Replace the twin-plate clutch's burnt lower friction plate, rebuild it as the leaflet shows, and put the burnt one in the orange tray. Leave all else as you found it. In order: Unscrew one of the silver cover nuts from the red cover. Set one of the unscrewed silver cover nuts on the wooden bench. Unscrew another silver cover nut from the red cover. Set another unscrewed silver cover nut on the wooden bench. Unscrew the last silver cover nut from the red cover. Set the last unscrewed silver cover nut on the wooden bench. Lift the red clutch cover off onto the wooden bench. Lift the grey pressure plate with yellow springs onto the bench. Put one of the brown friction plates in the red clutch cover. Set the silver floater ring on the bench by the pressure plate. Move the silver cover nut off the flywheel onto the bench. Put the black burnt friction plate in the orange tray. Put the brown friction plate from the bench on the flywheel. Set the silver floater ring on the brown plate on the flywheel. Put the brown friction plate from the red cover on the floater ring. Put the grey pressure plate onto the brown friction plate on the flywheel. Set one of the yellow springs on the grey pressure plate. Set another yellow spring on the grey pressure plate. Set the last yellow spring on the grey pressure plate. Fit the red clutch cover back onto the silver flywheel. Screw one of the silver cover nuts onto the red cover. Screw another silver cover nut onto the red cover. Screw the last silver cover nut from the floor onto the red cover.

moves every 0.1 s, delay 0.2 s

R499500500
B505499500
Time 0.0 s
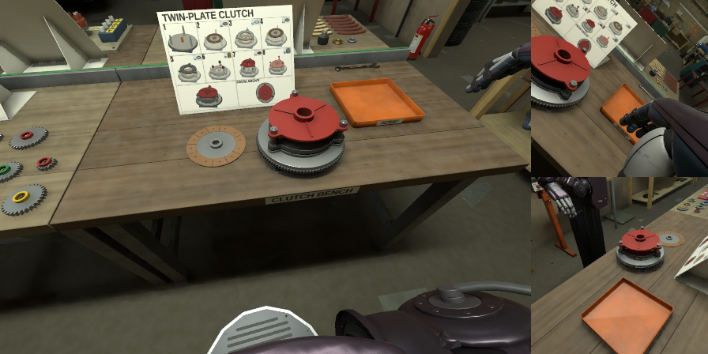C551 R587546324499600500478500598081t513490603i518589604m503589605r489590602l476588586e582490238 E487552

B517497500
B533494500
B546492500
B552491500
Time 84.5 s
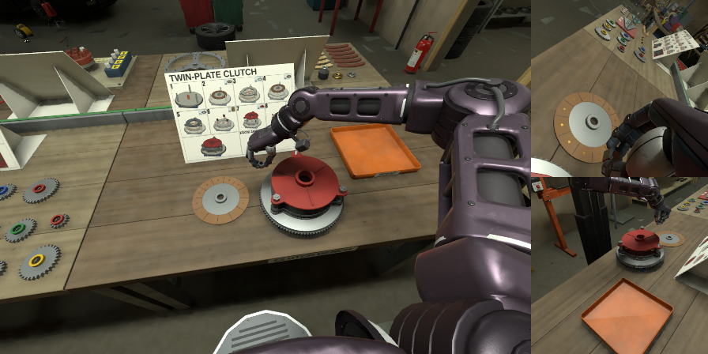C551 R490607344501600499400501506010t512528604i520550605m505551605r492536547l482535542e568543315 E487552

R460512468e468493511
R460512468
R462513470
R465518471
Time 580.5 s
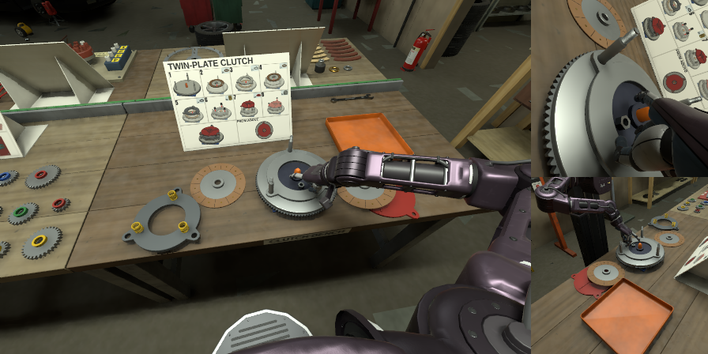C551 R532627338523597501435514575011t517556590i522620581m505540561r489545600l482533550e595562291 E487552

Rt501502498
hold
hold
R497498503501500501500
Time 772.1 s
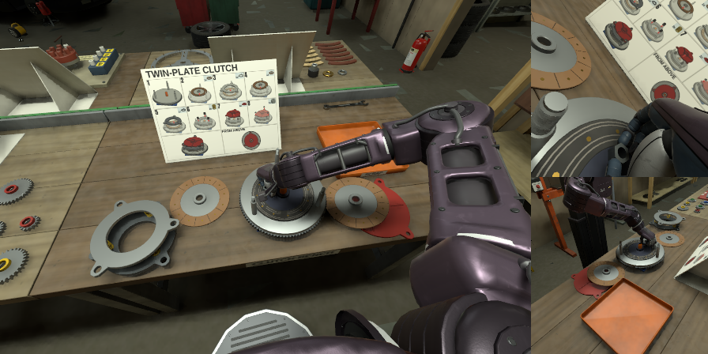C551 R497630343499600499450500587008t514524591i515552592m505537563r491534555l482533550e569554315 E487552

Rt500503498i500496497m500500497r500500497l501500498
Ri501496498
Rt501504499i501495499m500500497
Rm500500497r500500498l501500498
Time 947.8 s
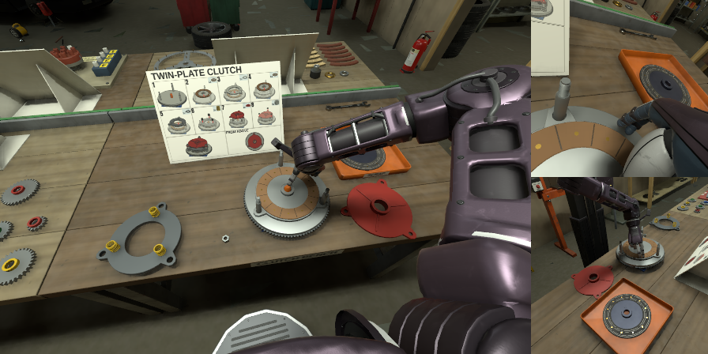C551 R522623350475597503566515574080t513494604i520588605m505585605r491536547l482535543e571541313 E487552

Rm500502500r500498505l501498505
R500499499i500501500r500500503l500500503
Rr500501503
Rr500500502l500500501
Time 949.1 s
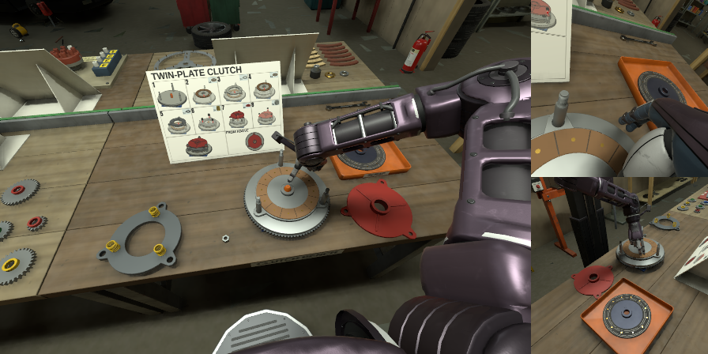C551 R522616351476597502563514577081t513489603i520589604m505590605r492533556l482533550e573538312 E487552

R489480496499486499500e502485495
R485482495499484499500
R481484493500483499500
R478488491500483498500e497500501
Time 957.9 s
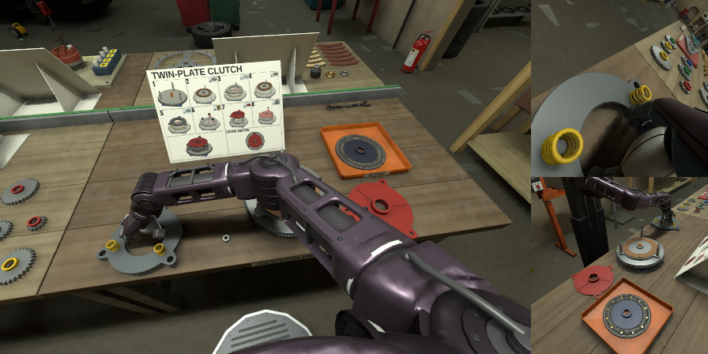C551 R419638310510599509403512477072t521516605i519600599m503599603r489596600l468604571e502577311 E487552

R500504499e500507497
Re500505498
R499500499
Rt500499500
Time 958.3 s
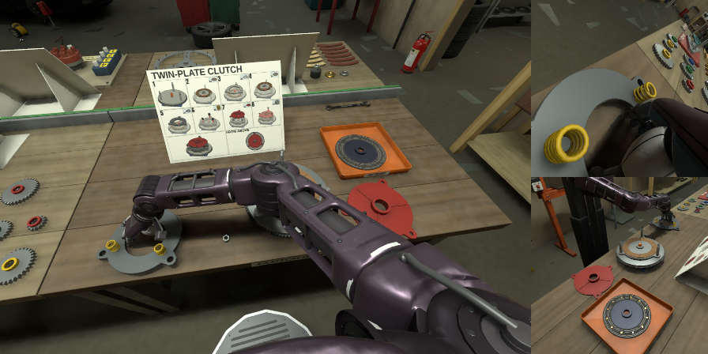C551 R419640310510599509403512477071t521516605i519600599m503599604r489596600l468604571e502581309 E487552

hold
Rm501501500
Rm501502500
Rm501502499
Rt496475499i502508495m500514494r499513493
Rt496467496i502507495m500519490r497517490
Rt499463493i502507495r497517490
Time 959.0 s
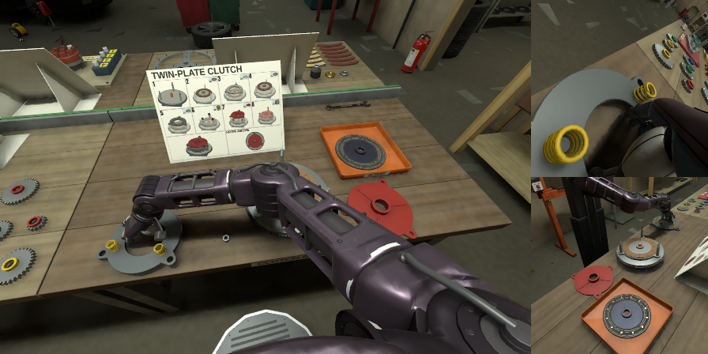C551 R419640310510599509403512477074t520514606i519602598m504600604r489597600l468604571e502581309 E487552

Rt504459489i503507495m499518489r494517489
Rt508459488i504506494m499518488r493517489
Rt512460488m498518488r490516489
Rt516459487i505508493m497518488r488516489
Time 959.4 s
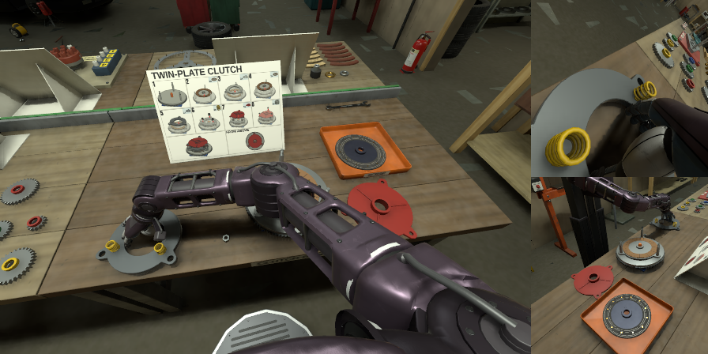C551 R419640310510599509403512478077t519515607i520603597m504604603r489599599l468604571e501581309 E487552

Rt515457486i505515488m496518488r486516489
Rt511457486r485515489
hold
hold
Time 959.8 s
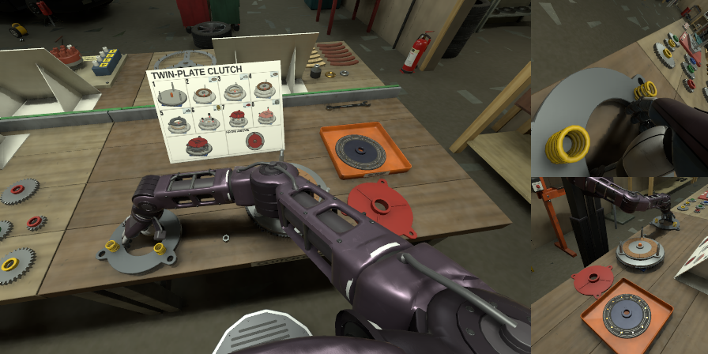C551 R419640311511599509404513477076t520516607i521604595m504606603r489600599l468604571e501581309 E487552

R499499499t500455487i501515488m500518488r496517488
R499498499t503455487i502515488r495517488
R499496499t505455486r494517488
R499495499t507455485m500518487r492516488
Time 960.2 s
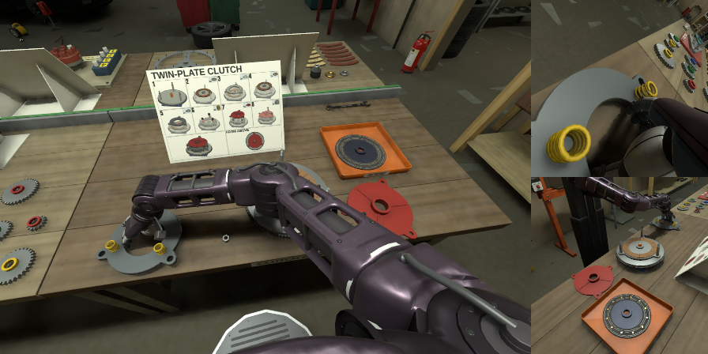C551 R419640310511599509404513477077t519516607i521604595m504607603r489600598l468604571e501581309 E487552

R499493499t508454485r490516488
R499491499t502454485i501515487m499518487r488516488
R499489498
R499488498
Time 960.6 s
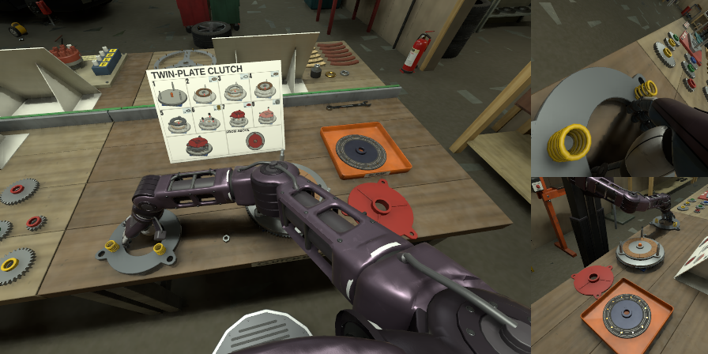C551 R420640310511599509404513477077t520517607i521605594m504608603r489601598l468604571e502580308 E487552

R500488498
R500488498
R500483498500500502500
R500483498
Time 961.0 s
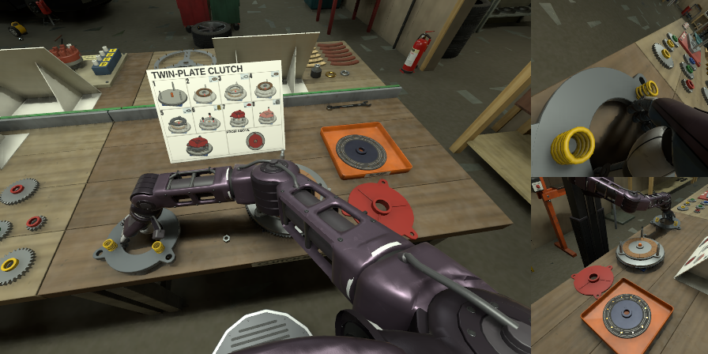C551 R420638310511599509403513477077t517518607i520605594m503609602r487602597l468604571e502579309 E487552

R500487498
R500491498500500502500
R500490499
R500490499
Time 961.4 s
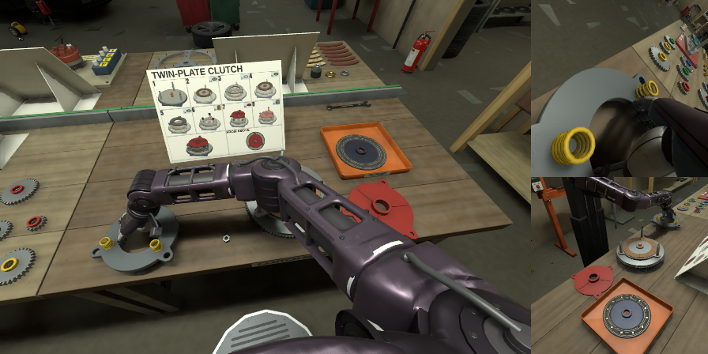C551 R420635310511599509403513477077t517518607i520605593m503609602r487602597l468604571e503578310 E487552

hold
R500493498500500502500
hold
hold
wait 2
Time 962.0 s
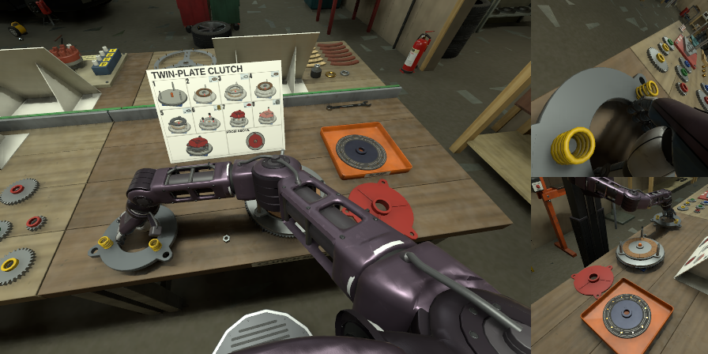C551 R419634310511599508403512477077t517518607i520605593m503609602r487602597l468604571e503578310 E487552

R501493498
R502492498
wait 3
R501490498
R502488499
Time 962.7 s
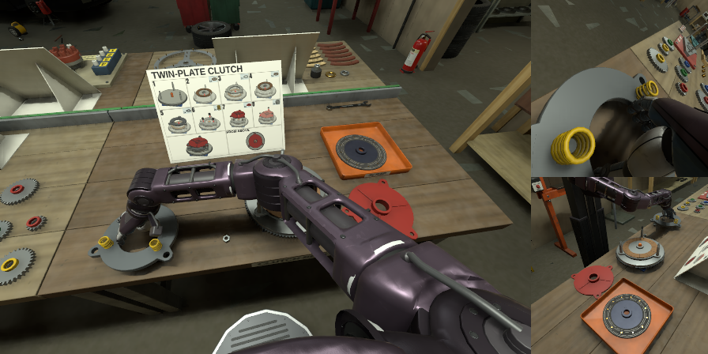C551 R420634310511599508403512477077t517518607i520605593m503609602r487602597l468604571e503578310 E487552

R502485499
R503484499501500502500
R502482498
R503482499501500502500
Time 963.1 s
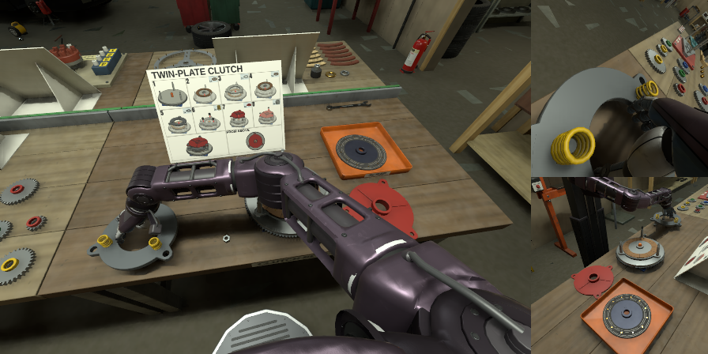C551 R420631310510599509403512477077t517518607i520605593m503609602r487602597l468604571e504576311 E487552

R503480499502500502500
R505479500502499502500
R506477499502499501500
R508476500503499501500
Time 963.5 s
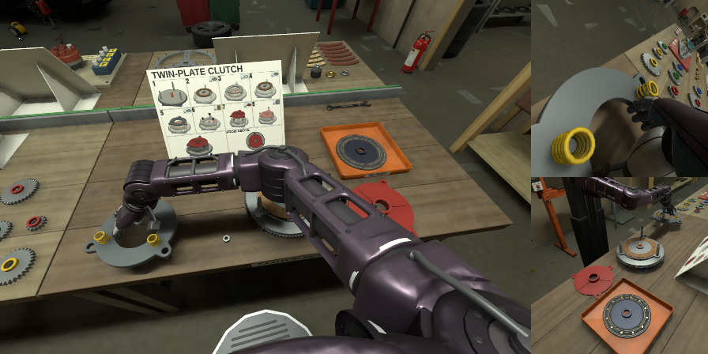C551 R421626310509599511403512477077t517518607i520605593m503609602r487602597l468604571e506574313 E487552

R509476501503498502500
R511479502503498502500
R513480503503498501500e511488508
R515481503502497501500e512488508
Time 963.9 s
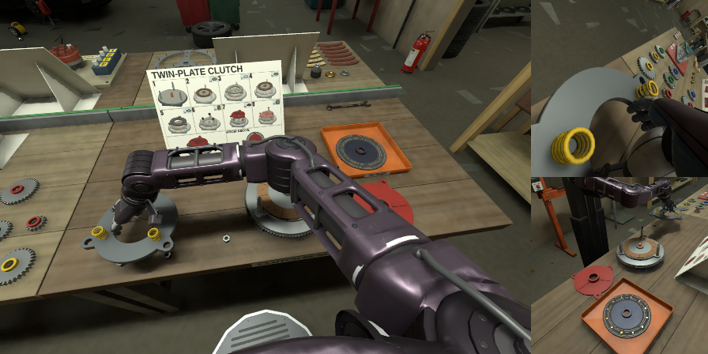C551 R424619311509599515404513476077t517518607i520605593m503609602r487602597l468604571e508571315 E487552

R516482503502497501500e515490507
R517483503501497502500e515492507
R517484504e516493506
R517485504500498501500e516494505
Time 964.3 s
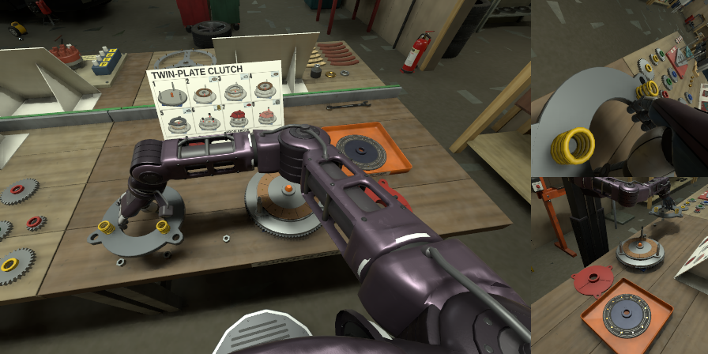C551 R430615313509598518405514472077t517518607i520605593m503609602r487602597l468604571e514567318 E487552

R516486504500498501500e515494505
R515488503500498501500e514495504
R515488504500498501500e514495504
R515487503e514495503
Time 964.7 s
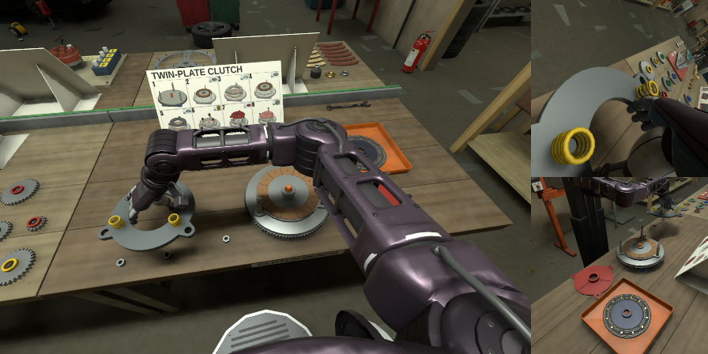C551 R437611316508598519406514469077t517518607i520605593m503609602r487602597l468604571e520565320 E487552

R514489502500499501500e513496503
R512488502500499502500e512495502
R510489501e510496502
R509489501e509496502
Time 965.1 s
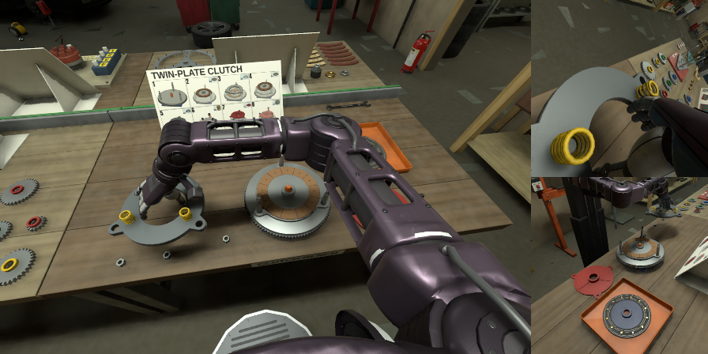C551 R443609318508598519407514467077t518518607i520605593m504609602r487602597l468604571e527564321 E487552

R508491500e507497502
R506491500e506496501
R503492498e503497500
R501493498e501498500
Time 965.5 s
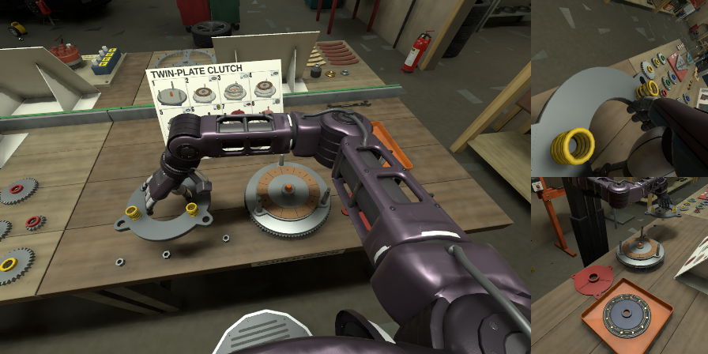C551 R446607319508598519407514467077t517518607i520605593m504609602r487602597l468604571e530562321 E487552

Re500499500
hold
hold
R503493498
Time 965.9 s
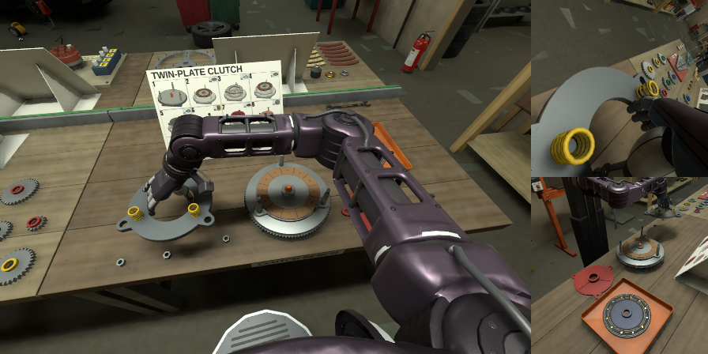C551 R447607319508598519407514467077t517518607i520605593m504609602r487602597l468604571e531563321 E487552

R506492499
R509492501
R511492501
R514492502
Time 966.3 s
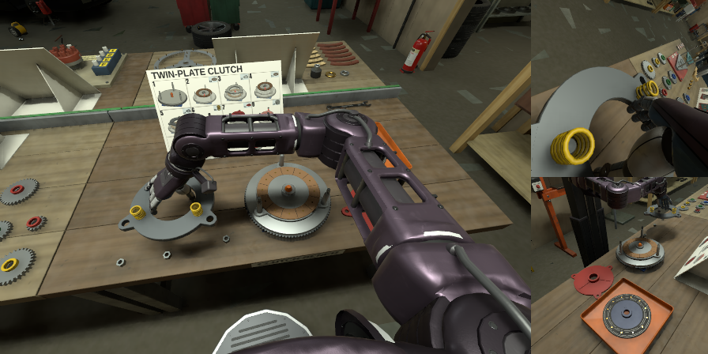C551 R448607320508598519407514467077t517518607i520605593m504609602r487602597l468604571e532563321 E487552

R516491503500500501500
R518491504
R519492504501499501500
R521492505
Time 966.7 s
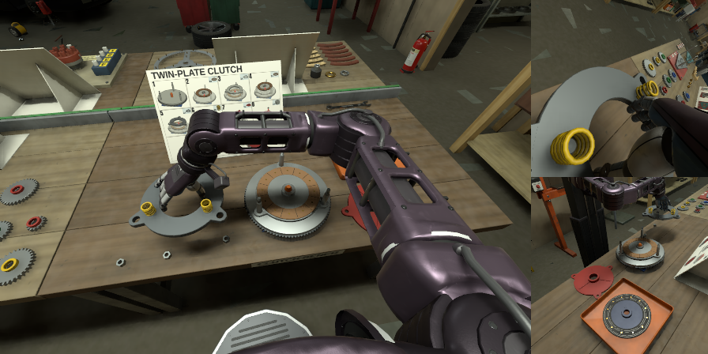C551 R454606321508598519407514467077t517518607i520605593m504609602r487602597l468604571e537563321 E487552

R522492505
R524492506500499501500e522495498
R525493505e523495497
R525493506501499500500e523496496
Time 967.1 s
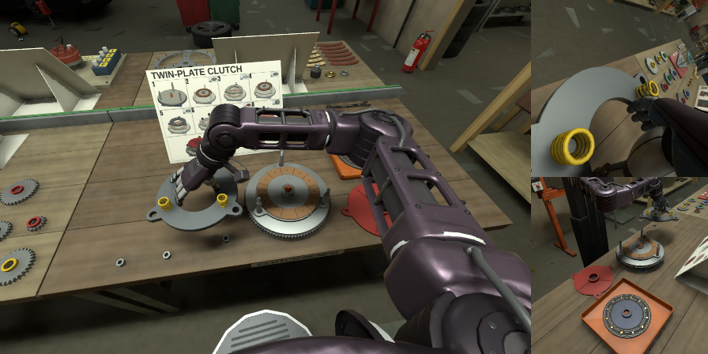C551 R463606324507598520407514466077t517518607i520605593m504609602r487602597l468604571e545562321 E487552

R526493506e523497494
R526494506500499501500e524497493
R527493506500498501500e523497493
R528493507500498501500e524497492
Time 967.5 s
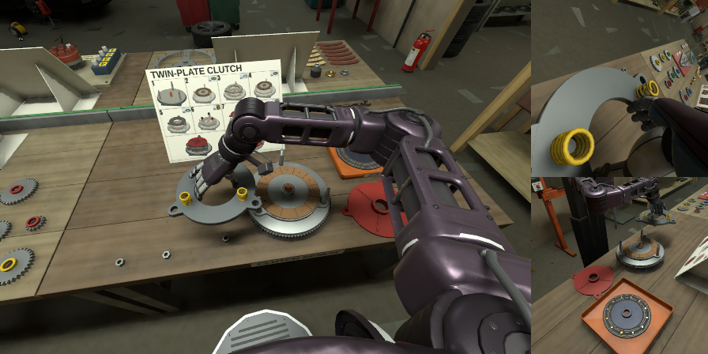C551 R475606328508598521408515464077t518518607i520605593m504609602r487602597l468604571e558561318 E487552

R528493507500498501500e524497491
R528493507e522497490
R527494507500499501500e521497490
R527493508500499501500e520496490
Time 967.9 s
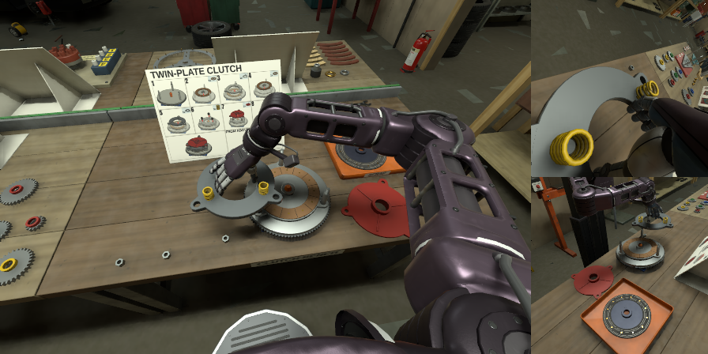C551 R487605332507598521409515462077t518518607i520605593m504609602r487602597l468604571e567560314 E487552

R527495507e519497490
R526505507500499499500t498491496i502507493m499512486r505512488e519499489
R527507508i501503497m500507492r507507494
R527504507i500501500m500503497r506504497
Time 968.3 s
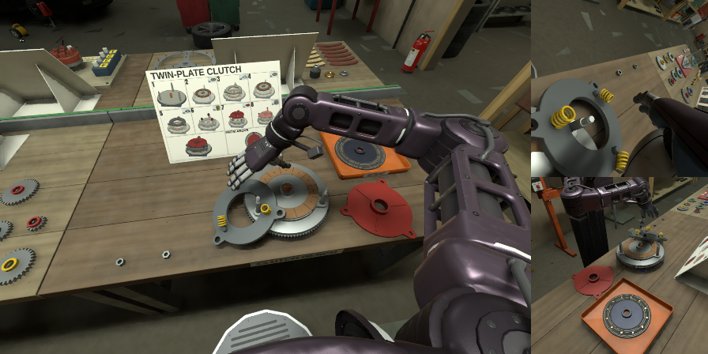C551 R498604336506597522409515460081t521472594i522620581m503626588r479618585l468604571e575559311 E487552

R525501506r502499501
R522501505
R519501505i500499501
R517503505
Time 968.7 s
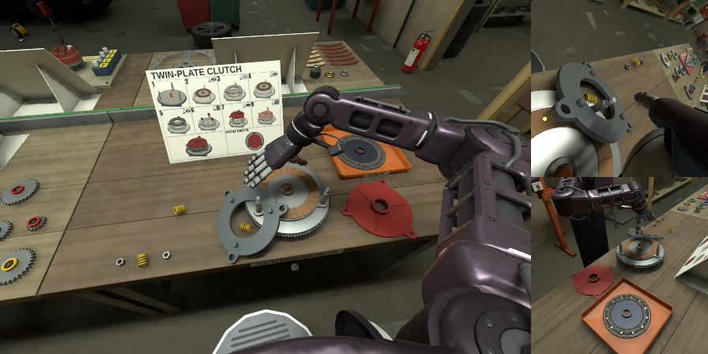C551 R508605339507597521410515460081t518474596i523621581m503630585r485622582l468604571e580559307 E487552

R515504504
R513504504
R511504503
R509503502
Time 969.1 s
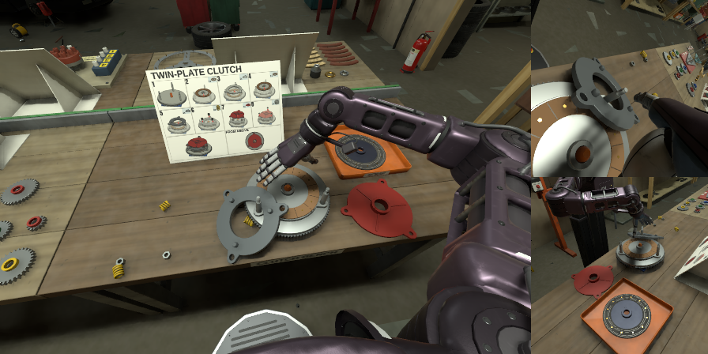C551 R516607341507597521410515460081t518474596i523621581m503629585r485622582l468604571e584559303 E487552

R506502501
R503501501
hold
hold
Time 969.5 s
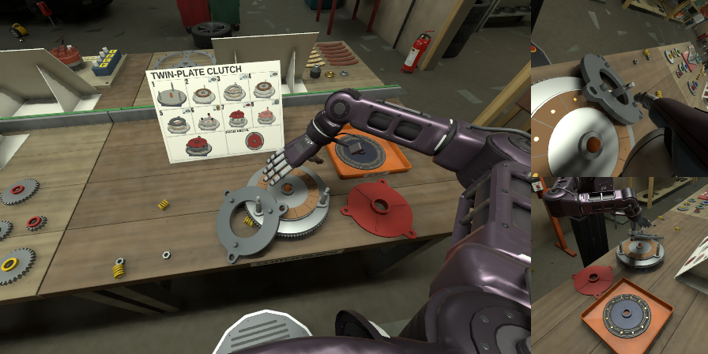C551 R519608342507597521410515460081t518474596i523621581m503629585r485622582l468604571e586560302 E487552

hold
hold
hold
R497499499
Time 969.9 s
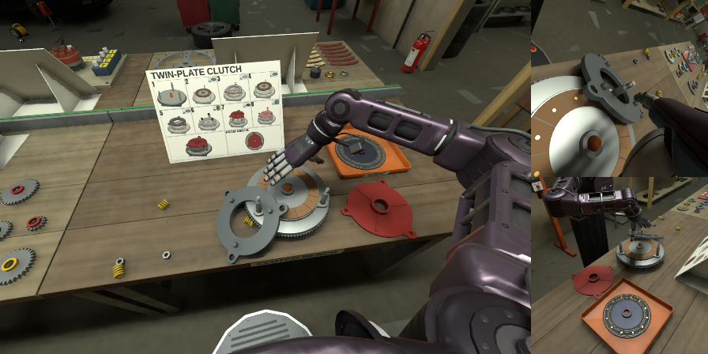C551 R519608342507597521410515460081t518474596i523621581m503629585r485622582l468604571e586560302 E487552

hold
R498500499500499500500
hold
hold
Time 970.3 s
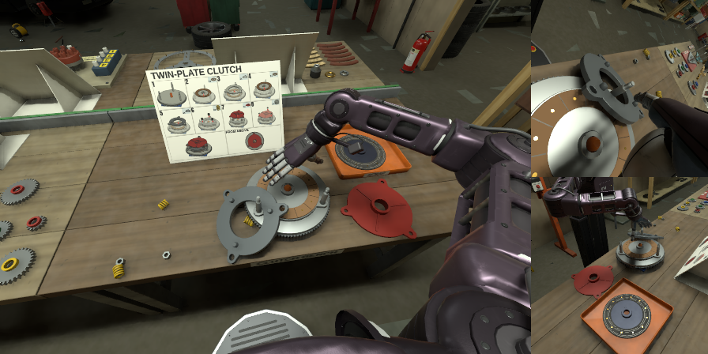C551 R518608342507597521410515460081t518474596i523621581m503629585r485622582l468604571e585560302 E487552

R499499499
hold
R498498498
R496498497
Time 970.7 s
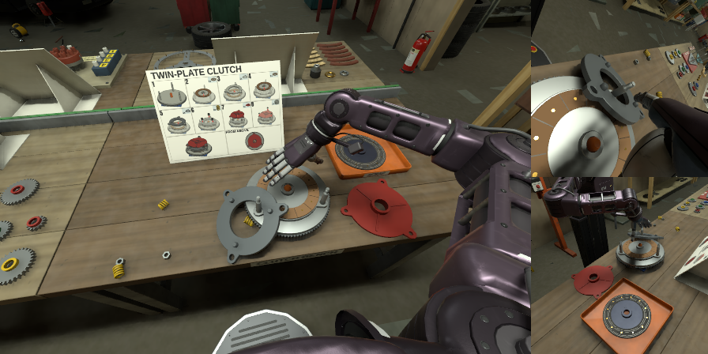C551 R518608342507597521410515459081t518474596i523621581m503629585r485622582l468604571e585560302 E487552

R493497495500501500500
R491496494
R490495493501502499500
R489495493501503499500
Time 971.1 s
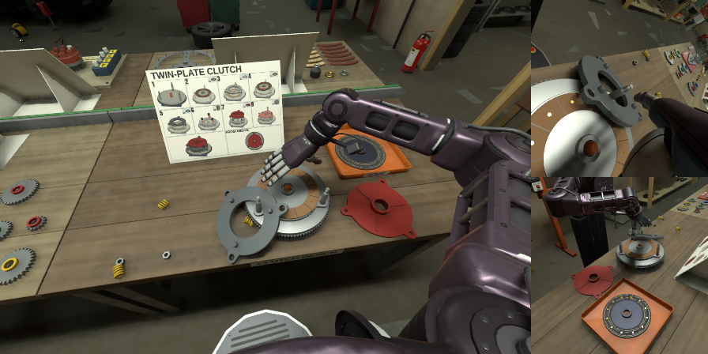C551 R516607341507598521409515460081t518474596i523621581m503629585r485622582l468604571e585560303 E487552

R488495492501504499500
R487495491502504498500
R486495489503506498500
R484495488503507498500
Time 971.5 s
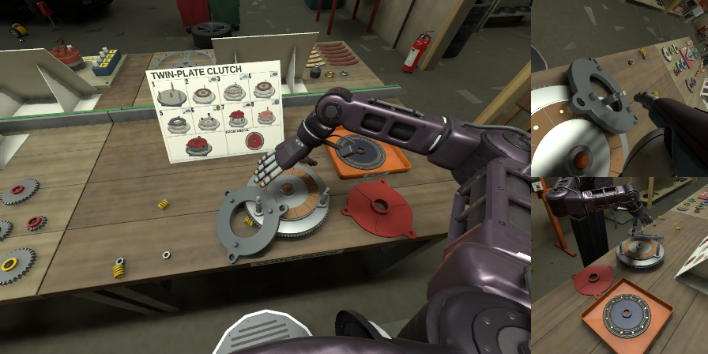C551 R512606339509597522408517464081t518474596i523621581m503629585r485622582l468604571e584559304 E487552

R483495487503509497500e494494506
R482495486504510496500
R481496486505512496500
R480498486505513496500
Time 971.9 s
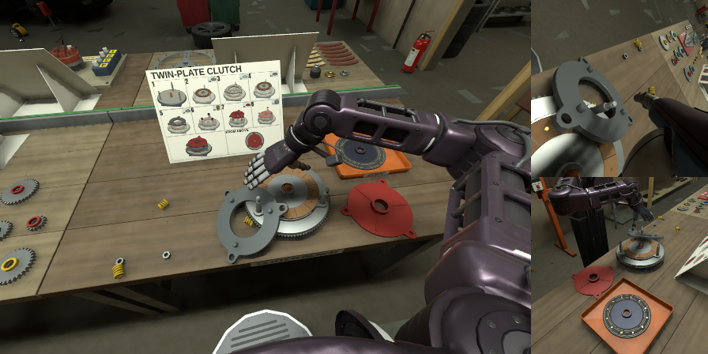C551 R505603334517595526405523478081t518474596i523621581m503629585r485622582l468604571e581557307 E487552

R480499485506514496500
R480500484506515495500e478491515
R480500483506516495500e471486517
R479500484506516495500e467485517
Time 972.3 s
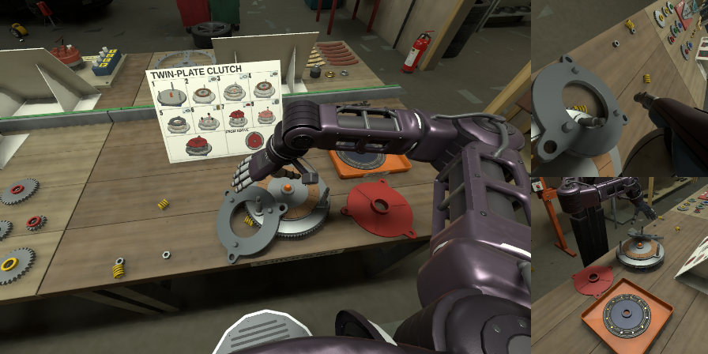C551 R498603328529591529405530499081t518474596i523621581m503629585r485622582l468604571e573555312 E487552

R479502484506516495500e462487518
R478502484507516496500e456479516
R479503483506515496500e451468513
R480500484506514496500e448458509
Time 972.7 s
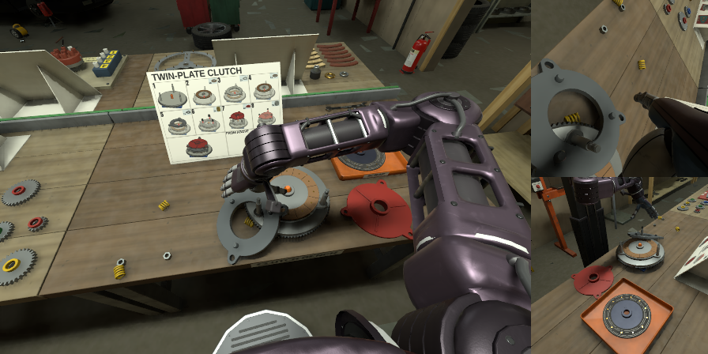C551 R490603322542586529410536523081t518474596i523621581m503629585r485622582l468604571e557548320 E487552

R481503484505513496500e446461504
R482505485505512496500e447469499
R484508487504511497500e452479496
R488512489503509497500e461490495
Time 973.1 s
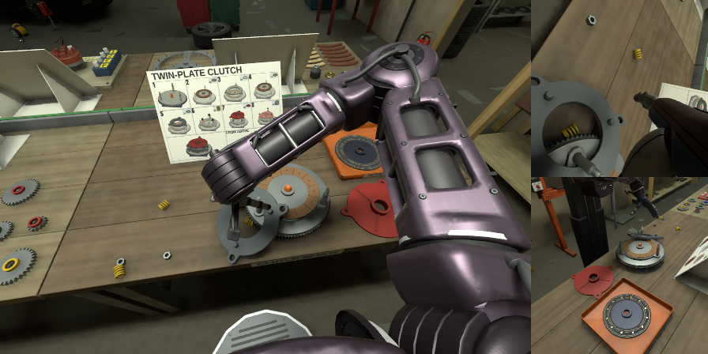C551 R483605316552581527418538543081t518474596i523621581m503629585r485622582l468604571e536534322 E487552

R493516492502507498500e470496496
R498519496502505499500e477498496
R502518500502503499500e484497497
R504518501e488497497
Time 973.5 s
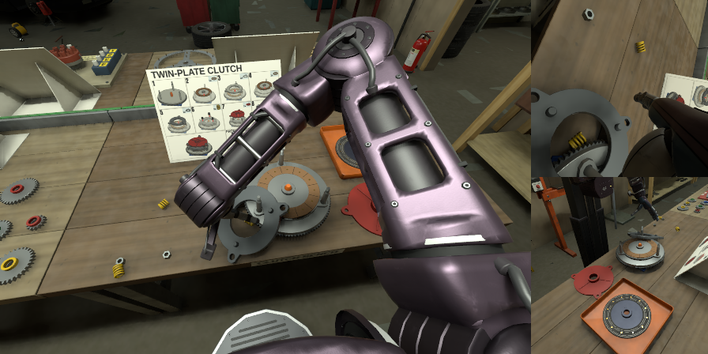C551 R480610313557579524424539552081t518474596i523621581m503629585r485622582l468604571e524531321 E487552

R505515501e493499499
R506513501e499503501
R505511501
R505510501
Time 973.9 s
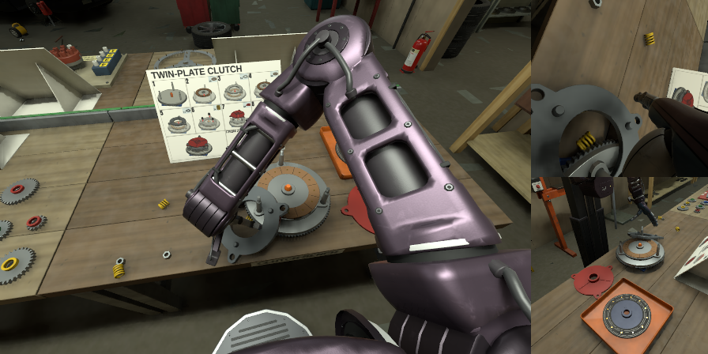C551 R482617314558578524425539554081t518474596i523621581m503629585r485622582l468604571e519530320 E487552

R504508501
R503507501
R502505500
hold
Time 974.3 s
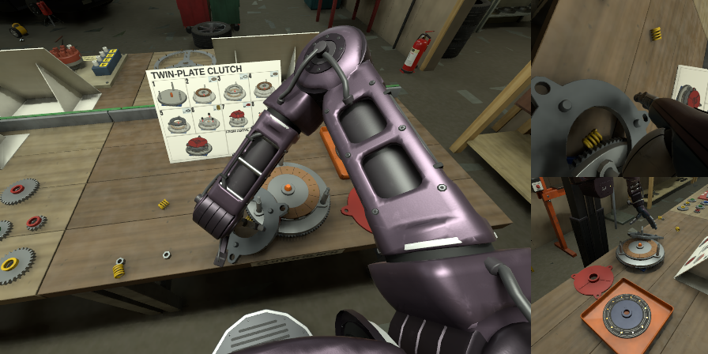C551 R484621315558578524425539554081t518474596i523621581m503629585r485622582l468604571e520534320 E487552

hold
hold
Rt506506504i498491510m500492508r502489510
Rt506515507i497493507m500484514r503484513
Rt504523507i497492508m500484513r503484512
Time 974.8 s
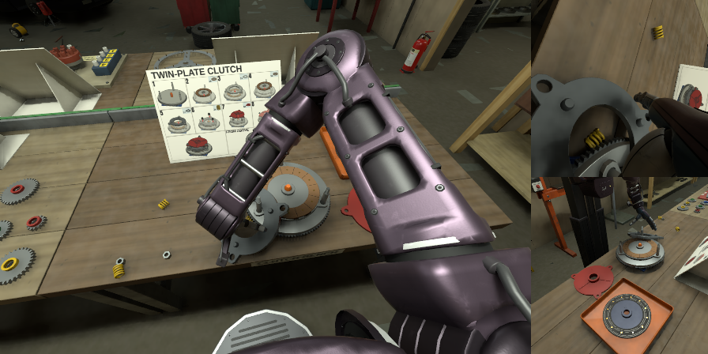C551 R485622315558578524425539554081t519474596i523620582m503629586r485621582l468604571e520534321 E487552

Rt500530506i498491508m500487509r502483510
Rt498530504m500490505
Rt499520502i499490507m500492503
Rt500509501i499489507m500493502
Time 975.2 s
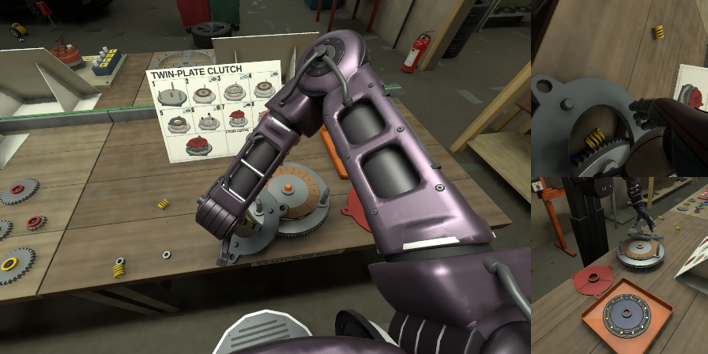C551 R485622315558578524425539554081t522506605i519607594m503609602r489598599l468604571e520534321 E487552

Rt501501500m500493501
Rt500496501m500493501
hold
Rt499498500
